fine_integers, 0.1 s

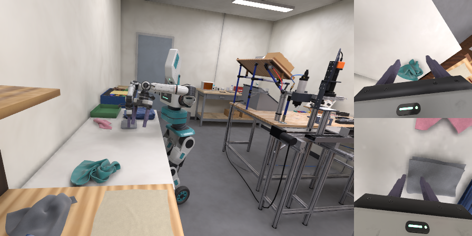R 465 -104 864, -4 -13 -99, -29 -95 14, 50. L 559 398 1051, 24 19 -95, -47 88 5, 90. Base. Camera 964 1470 1455, -53 -80 -29, -85 52 9
46525,-10429,86422,29684,-4415,-349,5013,55896,39847,105054,-6853,27672,1817,8964,0,0,0

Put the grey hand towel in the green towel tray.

46595,-10500,85102,29704,-4419,-310,5013,55893,39849,105049,-6855,27673,1818,8964,1,-1,3
